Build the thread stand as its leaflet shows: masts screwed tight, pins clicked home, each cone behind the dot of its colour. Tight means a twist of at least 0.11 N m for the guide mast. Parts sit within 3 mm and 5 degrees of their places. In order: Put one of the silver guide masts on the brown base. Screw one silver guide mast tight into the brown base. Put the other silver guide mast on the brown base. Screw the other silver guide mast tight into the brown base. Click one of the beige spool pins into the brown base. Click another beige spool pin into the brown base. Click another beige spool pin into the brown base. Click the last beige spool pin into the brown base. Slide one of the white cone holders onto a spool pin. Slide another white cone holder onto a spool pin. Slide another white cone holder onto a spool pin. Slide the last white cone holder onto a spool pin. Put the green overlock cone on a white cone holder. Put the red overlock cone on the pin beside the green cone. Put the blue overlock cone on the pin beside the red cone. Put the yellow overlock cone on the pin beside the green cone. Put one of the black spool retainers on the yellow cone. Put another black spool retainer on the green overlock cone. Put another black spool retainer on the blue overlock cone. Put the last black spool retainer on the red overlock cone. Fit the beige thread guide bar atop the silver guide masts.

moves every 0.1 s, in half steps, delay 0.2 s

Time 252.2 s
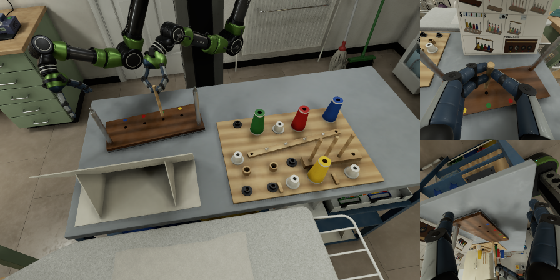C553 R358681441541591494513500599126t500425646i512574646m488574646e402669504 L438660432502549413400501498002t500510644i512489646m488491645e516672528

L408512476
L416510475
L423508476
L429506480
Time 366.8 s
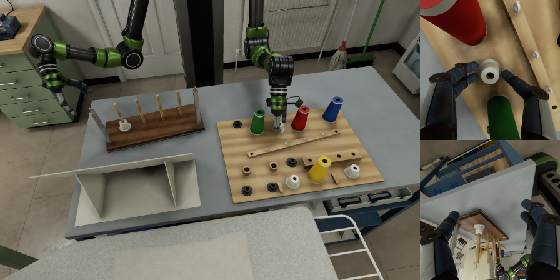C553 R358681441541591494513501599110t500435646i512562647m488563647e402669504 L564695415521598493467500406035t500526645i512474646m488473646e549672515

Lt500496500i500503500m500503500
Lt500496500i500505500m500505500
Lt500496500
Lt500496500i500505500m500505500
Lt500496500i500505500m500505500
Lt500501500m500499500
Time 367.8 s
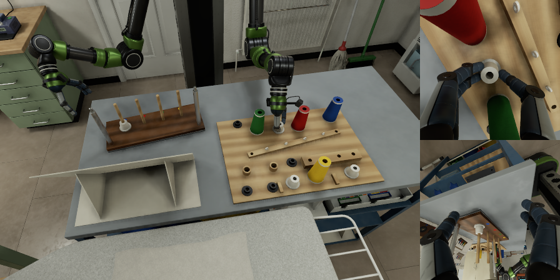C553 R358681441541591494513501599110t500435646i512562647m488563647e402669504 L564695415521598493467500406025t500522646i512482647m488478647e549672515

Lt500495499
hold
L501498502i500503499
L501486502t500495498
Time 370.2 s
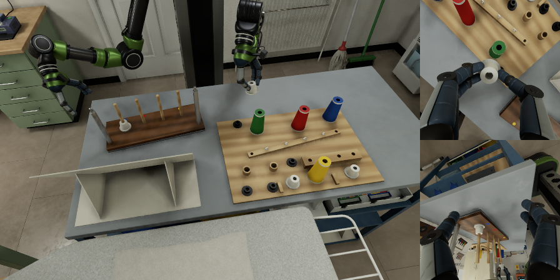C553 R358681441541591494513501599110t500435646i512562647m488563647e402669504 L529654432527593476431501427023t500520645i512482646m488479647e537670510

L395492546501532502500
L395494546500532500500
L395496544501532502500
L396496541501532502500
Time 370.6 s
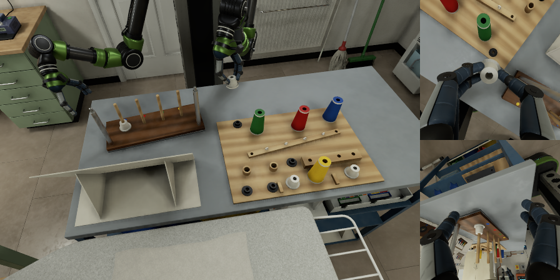C553 R358681441541591494513501599110t500435646i512562647m488563647e402669504 L511653438522593472419501441023t500520645i512482646m488479647e531670512

L397496534501530502500
L395494521500528500500
L392494505502524499500
L390494491504520498500
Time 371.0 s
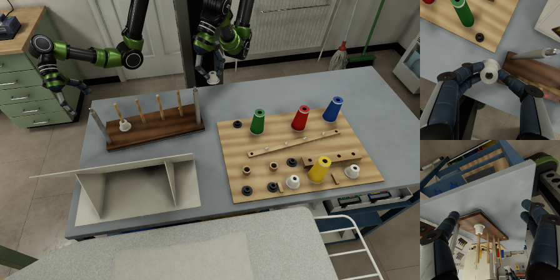C553 R358681441541591494513501599110t500435646i512562647m488563647e402669504 L491652444516593468409501458023t500520645i512482646m488479647e525669514

L388496481504518500500
L387496475504518500500
L387496470504518500500
L389494469502516499500
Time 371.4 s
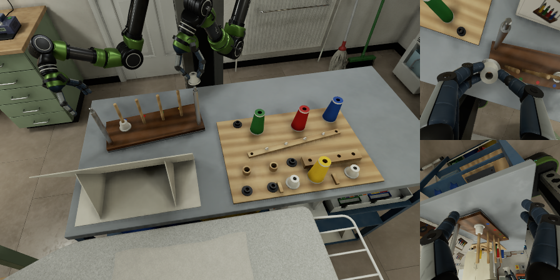C553 R358681441541591494513501599110t500435646i512562647m488563647e402669504 L474652441514594469406503466023t500520645i512482646m488479647e515665509

L389494469502516499500
L388496472502514499500
L389498474
L396500475501506502500
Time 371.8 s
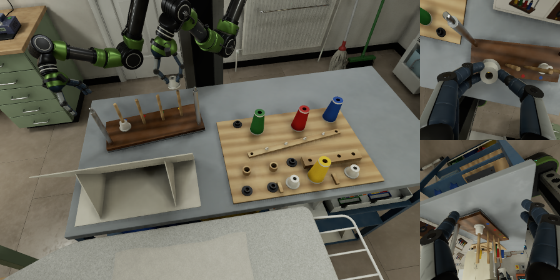C553 R358681441541591494513501599110t500435646i512562647m488563647e402669504 L453651435512595470403505476023t500520645i512482646m488479647e506657504

L401502477
L413502478
L421500481
L432498485
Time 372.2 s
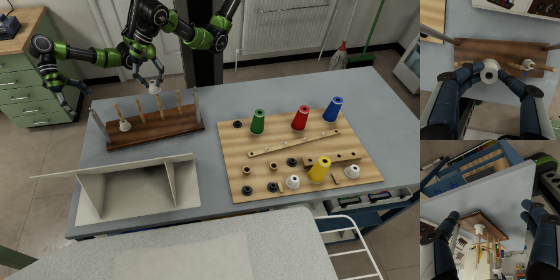C553 R358681441541591494513501599110t500435646i512562647m488563647e402669504 L438652431512595471403505478023t500520645i512482646m488479647e497650501

L440498488
L451500489
L461500491
L474504496
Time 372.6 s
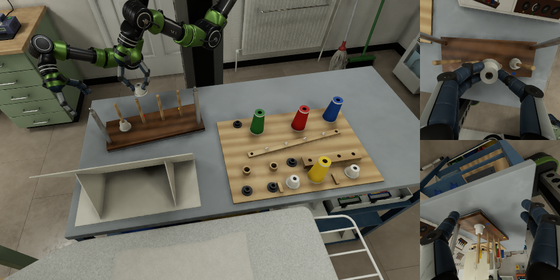C553 R358681441541591494513501599110t500435646i512562647m488563647e402669504 L427652428512595471403505477023t500520645i512482646m488479647e491643499

L487508500
L496510502
L501508502
hold
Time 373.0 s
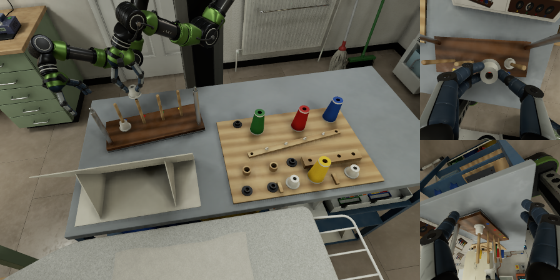C553 R358681441541591494513501599110t500435646i512562647m488563647e402669504 L424653427511595470403504478023t500520645i512482646m488479647e490642499

hold
hold
hold
L504502498506500504500
L506506493512500508500
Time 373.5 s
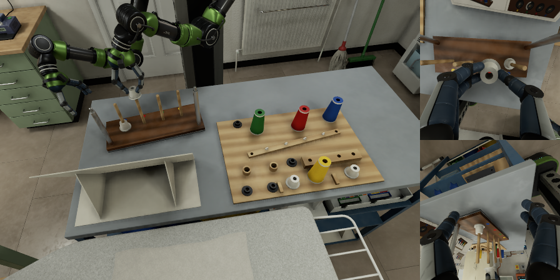C553 R358681441541591494513501599110t500435646i512562647m488563647e402669504 L424654427511595470403504478023t500520645i512482646m488479647e490642499

L506508489518500511500
L506508489520500511500
L505506491515500509500
hold
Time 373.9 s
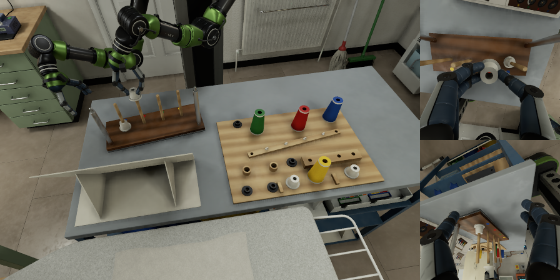C553 R358681441541591494513501599110t500435646i512562647m488563647e402669504 L424655425507597478403502478023t500520645i512482646m488479647e492641496

hold
hold
L503498501
L502500499
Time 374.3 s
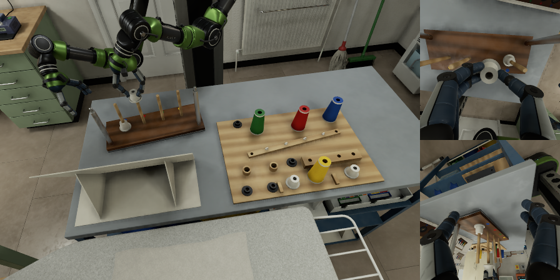C553 R358681441541591494513501599110t500435646i512562647m488563647e402669504 L424656425505598482402500478023t500520645i512482646m488479647e492640495

L502502499
hold
L503504501
L503506503
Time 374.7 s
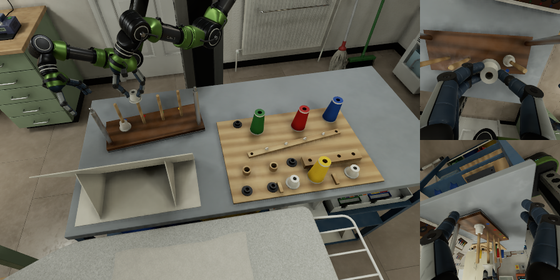C553 R358681441541591494513501599110t500435646i512562647m488563647e402669504 L424656424504598482402500478023t500520645i512482646m488479647e492640495

L503508503
L502508504
L502508504
L502510504
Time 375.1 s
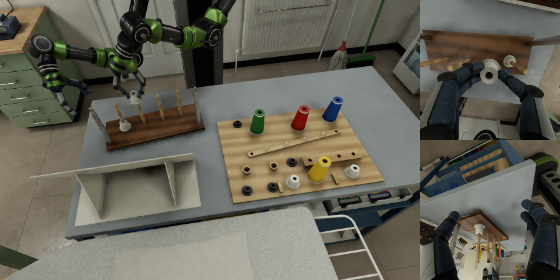C553 R358681441541591494513501599110t500435646i512562647m488563647e402669504 L424658424504598482402500478023t500520645i512482646m488479646e493641495

L502512504
L502512504
L502510504
L503506501
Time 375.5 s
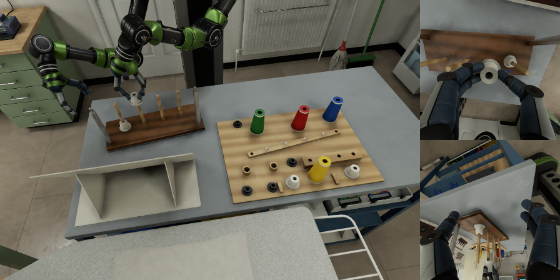C553 R358681441541591494513501599110t500435646i512562647m488563647e402669504 L424660424505598482402500478023t500520645i512482646m488479646e493642495

hold
hold
L502498504
L502498504
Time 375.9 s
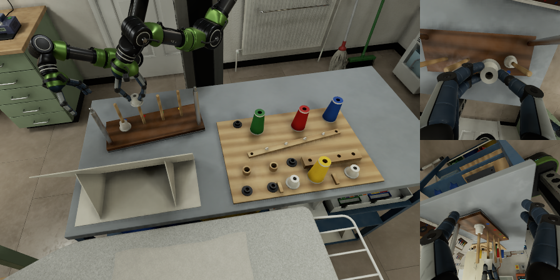C553 R358681441541591494513501599110t500435646i512562647m488563647e402669504 L424661424505598482402500478023t500520645i512482646m488479646e493642496

hold
hold
L502502504
L502508504
L502514504
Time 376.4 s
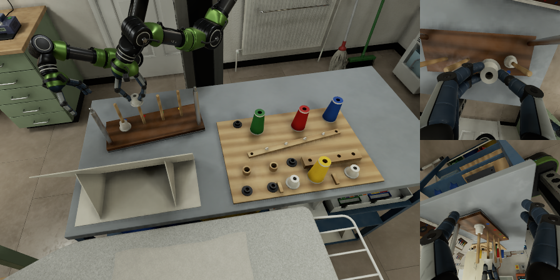C553 R358681441541591494513501599110t500435646i512562647m488563647e402669504 L424661424505598482402500478023t500520645i512482646m488479646e493642496

L502518504
L502522504497500499500
L500526504492500497500
L501532506483500497500
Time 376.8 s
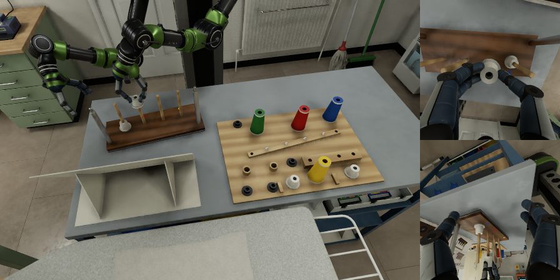C553 R358681441541591494513501599110t500435646i512562647m488563647e402669504 L424664424505598482402501478023t500520645i512482646m488479646e494643496

L500534509475500494500
L501538511468500493500
L501538511464500492500
L500538509461500491500
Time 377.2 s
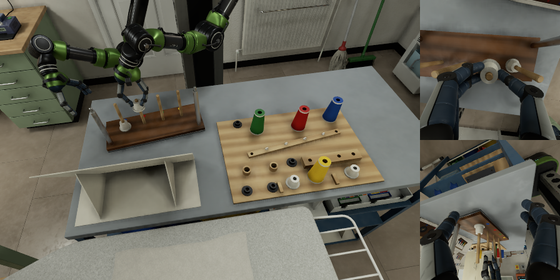C553 R358681441541591494513501599110t500435646i512562647m488563647e402669504 L424670425508594468403501478023t500520645i512482646m488479646e495648501

L500538509458500490500
L499538507458500490500
L499540507458500490500
L499538507461502491500
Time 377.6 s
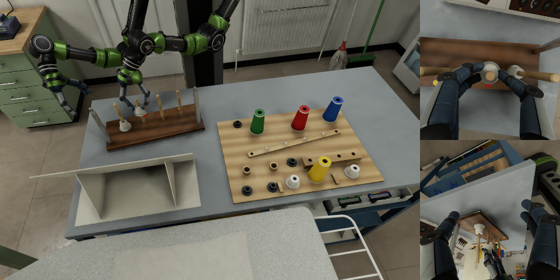C553 R358681441541591494513501599110t500435646i512562647m488563647e402669504 L424677425513584448403501477022t500520645i512482646m488479646e497656510

L501538506465502492500
L501536506473502493500
L502536504480500496500
L502536504t500495499i500505498
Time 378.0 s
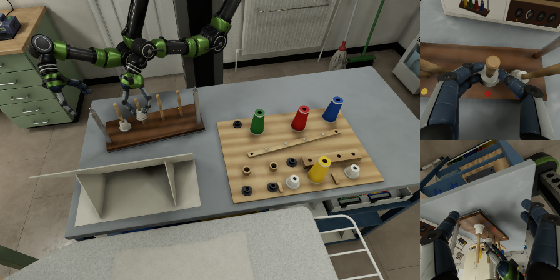C553 R358681441541591494513501599110t500435646i512562647m488563647e402669504 L424682426516573434403502478022t500520645i512482646m488479646e500661517

L501534502
L501530502
L501526502498500501500
L501522502
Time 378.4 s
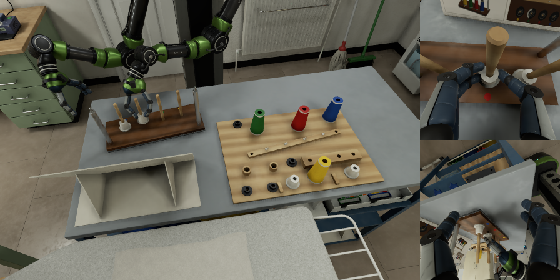C553 R358681441541591494513501599110t500435646i512562647m488563647e402669504 L424688426517570431403502478023t500520645i512482646m488479646e501662518

L501516502
L501510502
hold
hold
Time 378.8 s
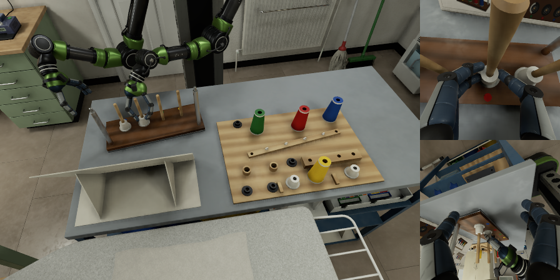C553 R358681441541591494513501599110t500435646i512562647m488563647e402669504 L424691426517570431403502478023t500520645i512482646m488479646e501662519

L504504500504500500500
L504506500508500503500
L504506500508500503500
L503504501t500496499i500503499m500504500
Lt500499500i500501500m500501500
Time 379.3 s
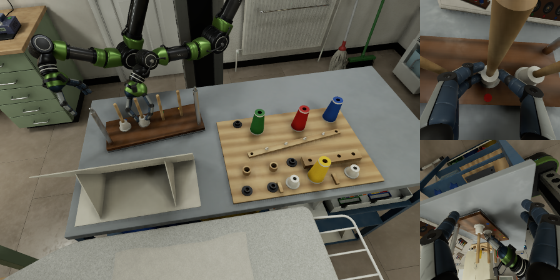C553 R358681441541591494513501599110t500435646i512562647m488563647e402669504 L424692425516572433403501478023t500520645i512482646m488479646e501662518

Lt500501500i500499500m500499500
Lt500502500i500498500m500498500
Lt500503500i500496500m500497500
Lt500504500i500496500m500496500
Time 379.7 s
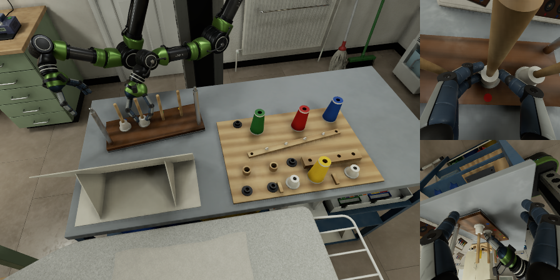C553 R358681441541591494513501599110t500435646i512562647m488563647e402669504 L424692425516573433403501478026t500522646i512481646m488477646e501662518

Lt500506500i500493500m500495500
L502496504500500500500t500504500m500497500
Lm500499500
hold
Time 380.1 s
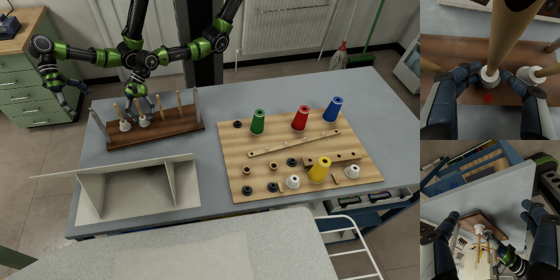C553 R358681441541591494513501599110t500435646i512562647m488563647e402669504 L424692425516573433403501478037t500528646i512474647m488472646e501662518

L501498502
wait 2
L503494501t500503500i500497500m500498500
L503490501t500504500i500496500m500497500
L502478504m500497500
L501466506
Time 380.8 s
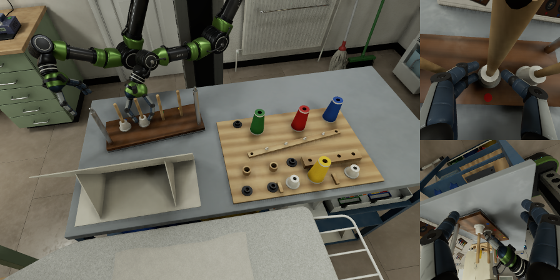C553 R358681441541591494513501599110t500435646i512562647m488563647e402669504 L424692425516573433403501478040t500529646i512472647m488472646e501662518

L501446511
L500432513
L501426513503500501500
L503426507505500502500
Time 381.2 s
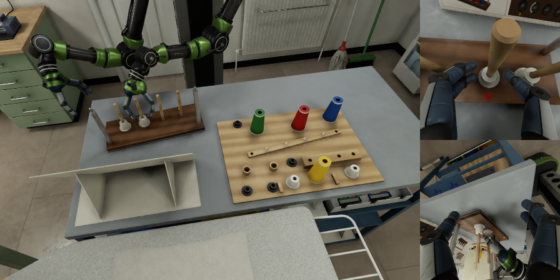C553 R358681441541591494513501599110t500435646i512562647m488563647e402669504 L424685426516573433403501478045t500532646i512469647m488470646e501662518

L506416504510500502500
L508404503512500503500
L509394505512500503500
L509394505512500503500
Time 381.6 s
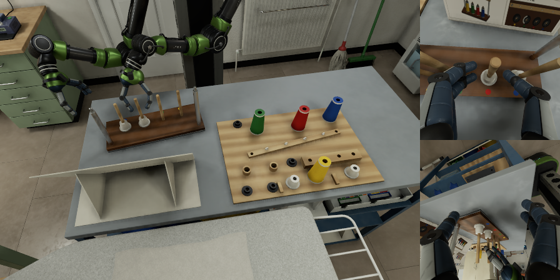C553 R358681441541591494513501599110t500435646i512562647m488563647e402669504 L424671427515576437402501478045t500532646i512469647m488469646e498659515

L509404505511500504500
L509420505511500504500
L506446504
hold
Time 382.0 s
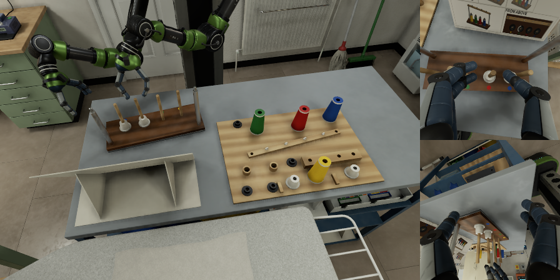C553 R358681441541591494513501599110t500435646i512562647m488563647e402669504 L425655428513580442402500478045t500532646i512469647m488469646e494654511

hold
hold
hold
L516498506500498500500
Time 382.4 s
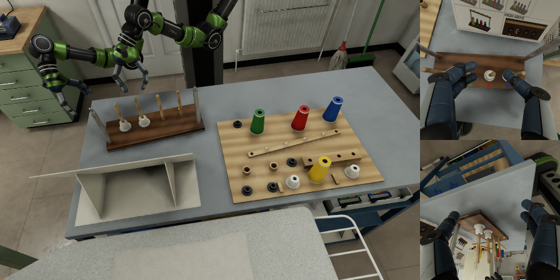C553 R358681441541591494513501599110t500435646i512562647m488563647e402669504 L426652428513581443402500478045t500532646i512469647m488469646e493653509

L531496510503498501500
L549496515503496501500
L558498517504496500500
L569498521505496502500
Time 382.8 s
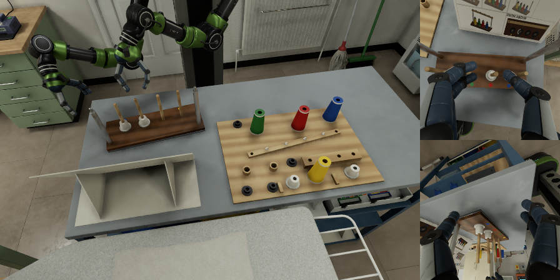C553 R358681441541591494513501599110t500435646i512562647m488563647e402669504 L429652429513582444403500477045t500532646i512469647m488469646e495654510

L579498523507496501500
L587496526507494501500
L596496527507494501500
L610498529510492502500
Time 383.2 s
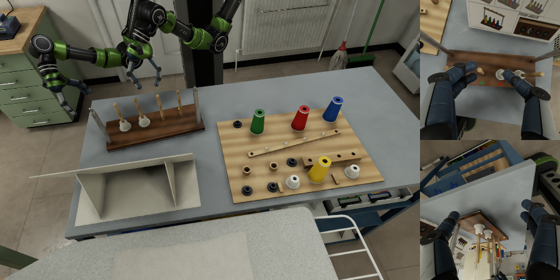C553 R358681441541591494513501599110t500435646i512562647m488563647e402669504 L441652432513584447403499475045t500532646i512469647m488469646e501659511

L620498531510492502500
L628498534510492502500
L629498536510492502500
L629498536512492501500
